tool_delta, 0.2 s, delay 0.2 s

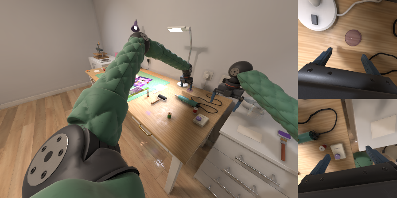R 442 367 477, 0 100 0, 66 0 -75, 110. L 371 464 891, 21 97 14, 59 -1 -81, 90. Camera 523, 0 56 83, 100 1 0

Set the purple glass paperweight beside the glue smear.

R500500500 L523508508496532510500
